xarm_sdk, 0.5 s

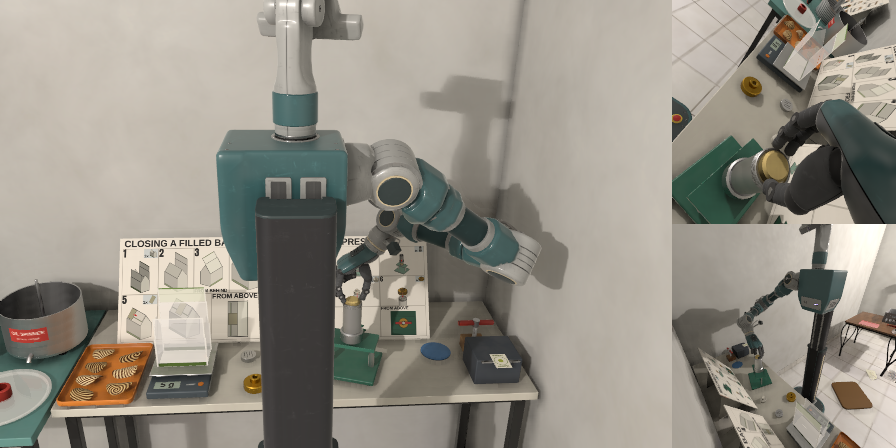R 371 -143 980, 0 -1 -100, -1 100 -1, 34, tips 15 21 124, 24 69 126, 6 70 125, -10 43 56, -22 42 51. Base. Camera -869 -4 1688, 92 -7 -38, -7 -100 2
arm.set_servo_cartesian([371.2, -142.6, 980.3, -179.2, 0.1, -179.2])
arm.set_gripper_position(297)
arm.move_thumb(15.5, 20.7, 124.4)
arm.move_index(24.1, 68.8, 125.9)
arm.move_middle(6.0, 69.8, 125.2)
arm.move_ring(-10.1, 43.4, 55.8)
arm.move_little(-21.8, 41.7, 51.1)
base.move(0.0, 0.0, 0.0)

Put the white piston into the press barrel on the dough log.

arm.set_servo_cartesian([391.3, -107.9, 1006.6, -178.7, 0.4, -209.9])
arm.set_gripper_position(416)
arm.move_thumb(15.4, 15.4, 124.4)
arm.move_index(24.1, 77.8, 125.0)
arm.move_middle(6.0, 77.2, 125.2)
arm.move_ring(-9.9, 40.8, 62.7)
arm.move_little(-21.6, 39.1, 56.6)
